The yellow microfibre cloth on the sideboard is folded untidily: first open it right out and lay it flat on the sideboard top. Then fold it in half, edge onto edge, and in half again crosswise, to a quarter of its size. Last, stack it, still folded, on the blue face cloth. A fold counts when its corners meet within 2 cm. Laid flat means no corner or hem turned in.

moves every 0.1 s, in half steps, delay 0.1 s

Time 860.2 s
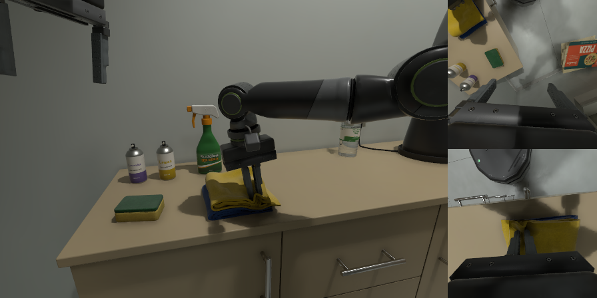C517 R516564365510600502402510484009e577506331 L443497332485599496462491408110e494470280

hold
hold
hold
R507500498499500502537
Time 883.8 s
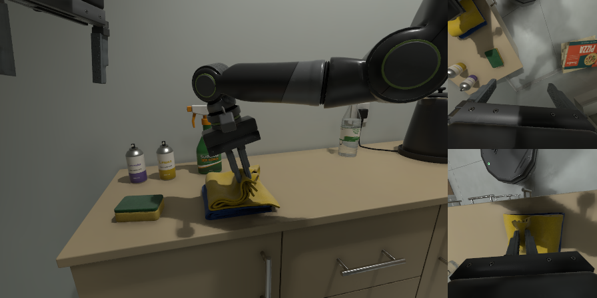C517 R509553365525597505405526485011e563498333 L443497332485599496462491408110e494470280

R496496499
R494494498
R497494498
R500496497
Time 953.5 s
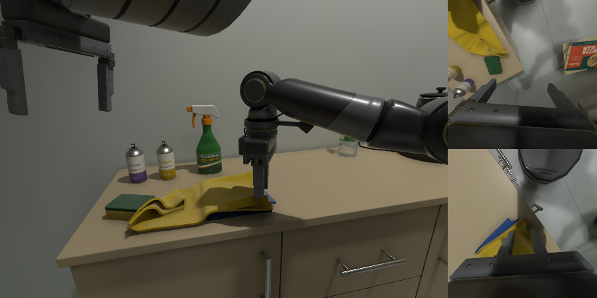C517 R518560360500600500470500405034e581519324 L443509332485599496462491408110e494481280

R503500500500464500500
R500500500500466500500
R500500500500470500500
R501500498500476500500
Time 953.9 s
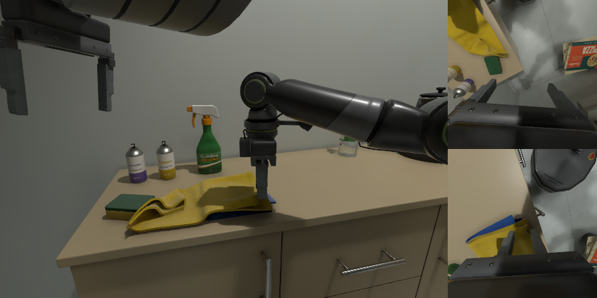C517 R518560360500600500496500400034e581519324 L443509332485599496462491408110e494481280

R501500498500484500500
R501500498500492500500
hold
hold
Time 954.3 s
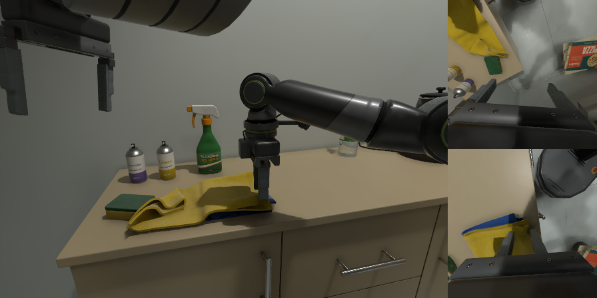C517 R518560360500600500507500400034e581519324 L443509332485599496462491408110e494481280

R502506497500500500494
R502514494
R502520494
R501520496
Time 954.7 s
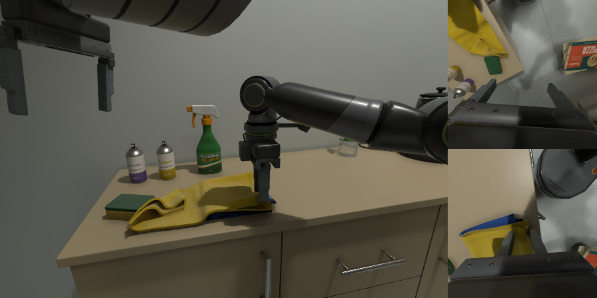C517 R518562360500600500507500400032e581519324 L443509332485599496462491408110e494481280

R501518496
R501514496
R502508497
hold
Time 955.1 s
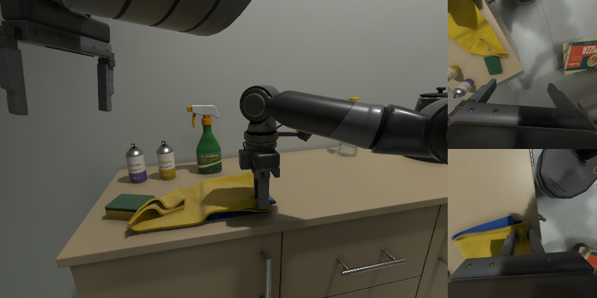C517 R518566359500600500507500400028e582520323 L443509332485599496462491408110e494481280

R501500498
hold
R501500498500500500497
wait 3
R502500497500500500497
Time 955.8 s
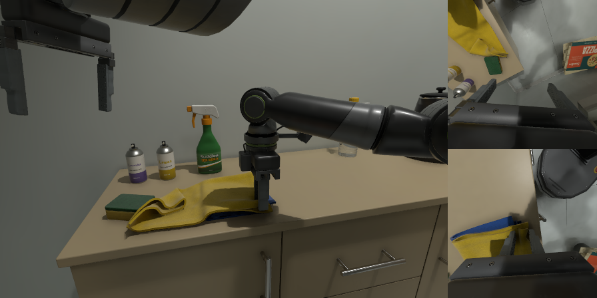C517 R518567359500600500507500400025e582520323 L443509332485599496462491408110e494481280

hold
R501498498500500500497
hold
R503500500500500500497
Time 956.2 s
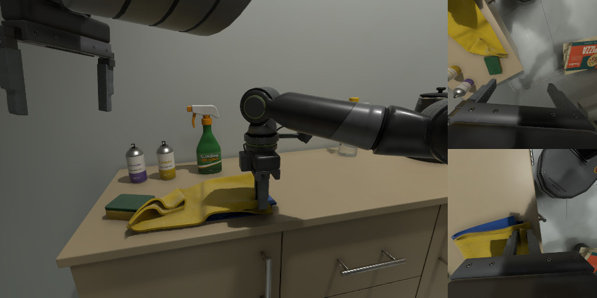C517 R518566359500600500507500400020e582520323 L443509332485599496462491408110e494481280

hold
R501500498500500500497
hold
R501498498500500500497
